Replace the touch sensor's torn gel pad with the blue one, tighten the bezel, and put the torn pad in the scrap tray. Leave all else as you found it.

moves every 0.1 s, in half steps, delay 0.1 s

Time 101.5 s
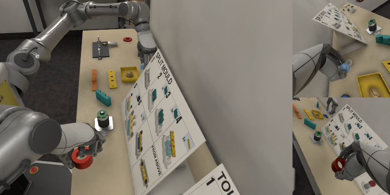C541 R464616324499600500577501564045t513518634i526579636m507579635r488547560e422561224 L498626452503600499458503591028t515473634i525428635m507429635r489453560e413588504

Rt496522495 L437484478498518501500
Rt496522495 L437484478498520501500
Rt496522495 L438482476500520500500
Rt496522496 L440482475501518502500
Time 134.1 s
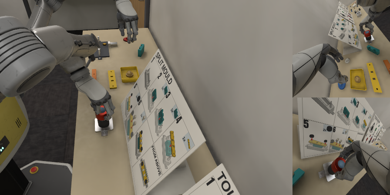C541 R466635385501600501569500428045t513518634i526579635m507579636r489546560e448545327 L479599466503600499441503581058t513486634i525412635m507412635r489456571e389572502

R497500500500552500500t501523495
R497500500498532501500t501522496
Rt501522496
Rt501522496
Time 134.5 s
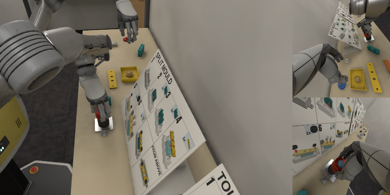C541 R466635385500600500542500409045t513518634i526579635m506579635r489546560e449548330 L479599466503600499441503581058t513486634i525412635m507412635r489456571e389572502

Rt501522496
Rt501520496i499489498m500490497
Rt500509499i500495499m500495499
Rt500499500i499500500m500499500
Ri500501500m500501500
Rt500499500
Ri500501500m500501500
Rt500498500i500501500m500501500
Rt499495500i500506500m500506500r500499502
Rt499493500i500510500m500511500r500498505
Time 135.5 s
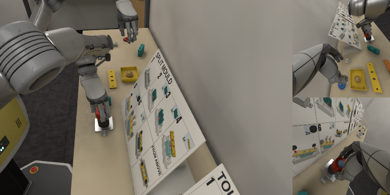C541 R466635385500600500542500409050t513516634i526582636m506582636r489546560e449548330 L479599466503600499441503581058t513486634i525412635m507412635r489456571e389572502

R497498497r500499506
Rt500498500r500499506
Rm501501500r500499506
hold
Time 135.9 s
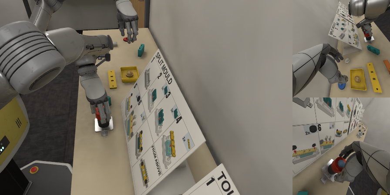C541 R466635385500600500542500409066t512510634i526592636m506592636r489544568e449548330 L479599466503600499441503581058t513486634i525412635m507412635r489456571e389572502

R499498498502488499500
R499498498502468499500r500500501e494488492
R499498498500444500500
R499498498500424500500
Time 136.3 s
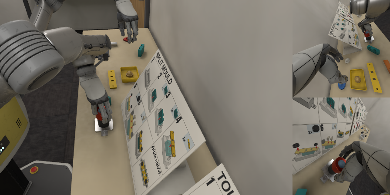C541 R466636385500600501556500417066t512510634i526592636m507592636r489543571e448545328 L479599466503600499441503581058t513486634i525412635m507412635r489456571e389572502

R499498498500412500500
R499496498500410500500e505484438
R499496498500410500500
R497498500502410499500
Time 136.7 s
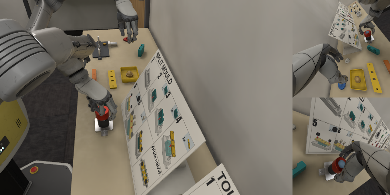C541 R465635385500600500595500468066t512510634i526592636m507592636r489543571e449542314 L479599466503600499441503581058t513486634i525412635m507412635r489456571e389572502

R497498500503410500500
R497498497501410502500e527524404
R497498497501410502500
R497498497501410502500
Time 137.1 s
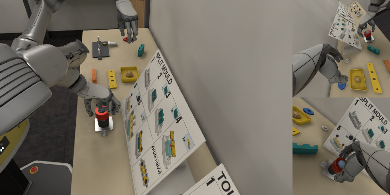C541 R464635384499600499594501534066t512510634i526592636m507592636r489543571e455547295 L479599466503600499441503581058t513486634i525412635m507412635r489456571e389572502

R499500498501410502500
R499500498501410502500
R499498498504424502500
R502498499504442502500e525570455
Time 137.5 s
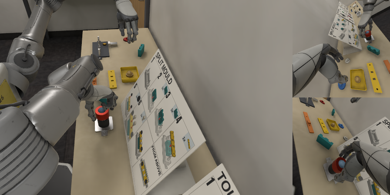C541 R464635383500600498554502584066t512510634i526592636m507592636r489543571e462561279 L479599466503600499441503581058t513486634i525412635m507412635r489456571e389571502

R502498499503466503500
R497498500503486503500
hold
R499500498
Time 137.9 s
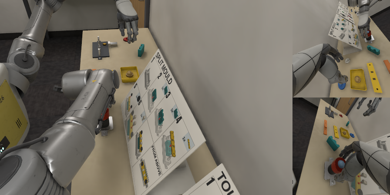C541 R464635383499600500534501594066t512510634i526592636m507592636r489543571e464567275 L479599466503600499441503581058t513486634i525412635m507412635r489456571e389572502

Ri500499500m500499500
Rt501504500i500496500m500495500
Ri500495500
Rt501504500i500495500m500494500
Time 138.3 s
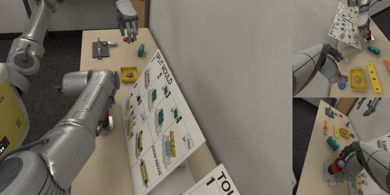C541 R465635383499600500534501594061t512512634i526589636m507589636r489543571e464567275 L479599466503600499441503581058t513486634i525412635m507412635r489456571e389572502

Rt501504500i500495500m500494500
Rt501504500i500495500m500494500
Rt501504500i500495500m500494500
Rt500499500i500495500m500494500
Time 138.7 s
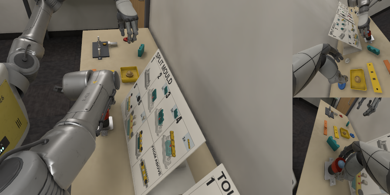C541 R465635383498600500534501594050t513516634i526583636m507582636r489543571e464567275 L479599466503600499441503581058t513486634i525412635m507412635r489456571e389572502

Ri500494500m500497500
Ri500494500m500499499
Rt500507499i499497499m500496498
Rt501515498i499494498m499492497r500500497
Rt502523497i498490498m499488497
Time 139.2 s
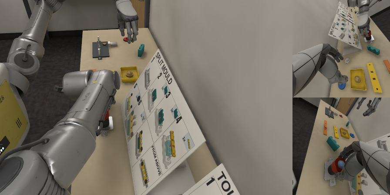C541 R465635383498600500534501594046t513517634i526579635m507579635r489544571e464567275 L479599466503600499441503581058t513486634i525412635m507412635r489456571e389572502

R497498497500512500500t501522496i499489498r500500497
R497498497499528498500t501522496i499488498m500487497r500500497
R496498498499550498500t501521496r500500497
R497498497500568500500t501521496r500500497
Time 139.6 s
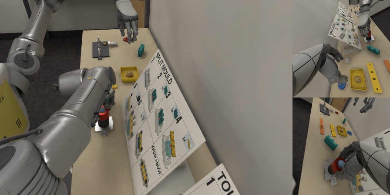C541 R465635383499600500552501585045t513518634i526579635m507579636r489544566e461560279 L479599466503600499441503581058t513486634i525412635m507412635r489456571e389572502

R497498497500576500500t501521496r500501497
R497498497499580498500t501521496r500501497
R496498498499580498500t501521496r500501497
R496500498499580498500t501522496e472456594
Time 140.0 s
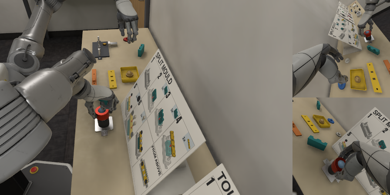C541 R465635384498600501590501544045t513518634i526578635m507579636r489545562e455547293 L479599466503600499441503581058t513486634i525412635m507412635r489456571e389572502

R496500498499580498500t501522496r500501498
R496498498499582498500t501521496
R496500498497582500500t500522496r500502499
R496500498497580500500t500522496
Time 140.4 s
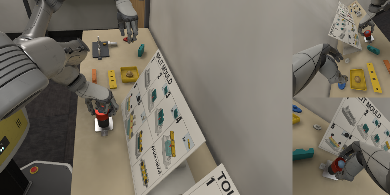C541 R465635385499600501599501485045t513518634i526578635m507578636r489546560e450542311 L479599466503600499441503581058t513486634i525412635m507412635r489456571e389572502

R496500498499580498500t500522496e485504575
R496500498500580500500t500522496
R496500498500580500500t500522496
R496500498498578501500t500522496
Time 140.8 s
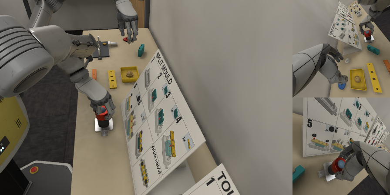C541 R466635385501600501574500433045t513518634i526578635m507578636r489547560e447544325 L479599466503600499441503581058t513486634i525412635m507412635r489456571e389572502

R497500500498568501500t500522496e501520544
R497500500500552500500t500522496e507522530
R497500500500530500500t500522496
R497500500500512500500t500522496
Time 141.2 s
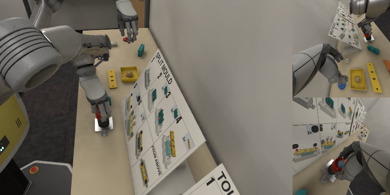C541 R466635385501600500543500410045t513518634i526578635m507578636r489547560e448547330 L479599466503600499441503581058t513486634i525412635m507412635r489456571e389571502

Rt500522496
Rt500522496
Rt500520497i498490498m500489497
Rt500509499i499495499m500495499
Rt500499500i501500500m499500500
Ri500501500m500501500
hold
Rt500499500i500501500m500501500
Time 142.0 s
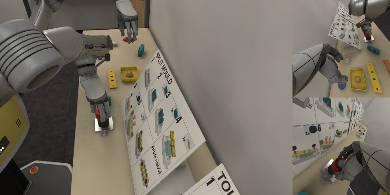C541 R466636385501600500542500409049t513516634i527581636m507581636r489547560e448547331 L479599466503600499441503581058t513486634i525412635m507412635r489456571e389571502

Rt500498500i500501500m500501500
Rt499495500i500506500m500506500r500499502
Rt499493500i499510500m500512499r500498505
Rt499494500i499510500m500510499r500499506
Rt500497500i499505500r500499506
Rt500501500m500501500r500499505
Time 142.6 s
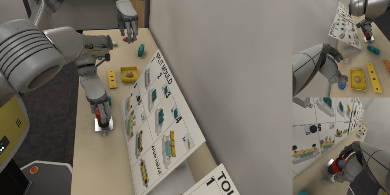C541 R466636385501600500543500409067t512509634i526591636m507592635r489545566e448547331 L479599466503600499441503581058t513486634i525412635m507412635r489456571e389571502

Rm500499500r500498504
R499498498500488500500t500501500r500499503
R499498498500468500500
R499498498500444500500
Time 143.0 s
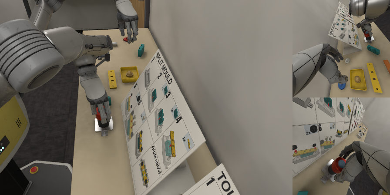C541 R466636385501600500548500412065t512510634i525592636m507592635r489544571e448547329 L479599466503600499441503581058t513486634i525412635m507412635r489456571e389571502

R497498500501424502500
R499498498500414500500
R497498497500410500500
R499498498501410502500
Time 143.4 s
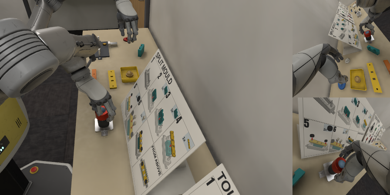C541 R465636385500600500588500452065t512510634i525592636m507592635r489544571e449543318 L479599466503600499441503581058t513486634i525412635m507412635r489456571e389571502

R499498498503410500500
R499498498503410500500
R497498500503408500500e522522408
R497498500501410502500
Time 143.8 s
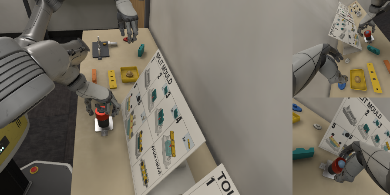C541 R465636384499600500598501518065t512510634i525591636m507592635r489544571e454546300 L479599466503600499441503581058t513486634i525412635m507412635r489456571e389571502

R496498498501410502500
R497498497501410502500
R499498498503410500500
R502498499504424502500
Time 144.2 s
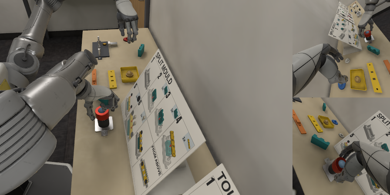C541 R464635383499600498566502575065t512510634i525591636m507592635r489544571e460558281 L479599466503600499441503581058t513486634i525412635m507412635r489456571e389571502

R502498499503442503500
R499500498503466503500
R497500500501486502500
hold
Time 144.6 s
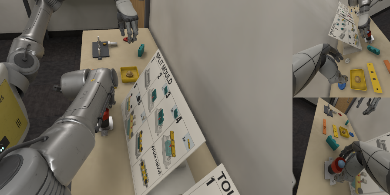C541 R465636383499600499534501594065t512510634i525591636m507592635r489544571e464568275 L479599466503600499441503581058t513486634i525412635m507412635r489456571e389571502

hold
Rm500499500
Rt501504500i500497500m500496500
Ri500496500m500495500
